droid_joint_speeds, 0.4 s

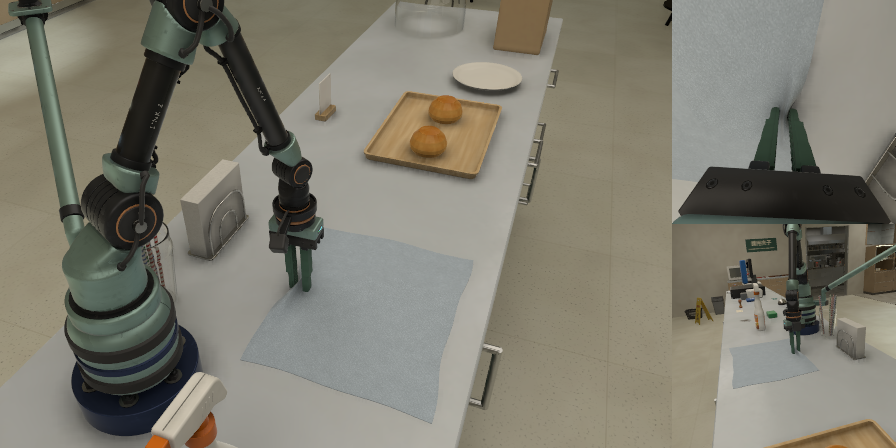R joints -19 25 134 20 -28, 286 96 13, 1 0 -100, -73 69 -1, 13. Camera 47 -614 705, 32 73 -60, 92 -40 -1

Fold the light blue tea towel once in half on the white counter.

[0.04, 0.01, -0.01, 0.00, -0.04, 0.94]
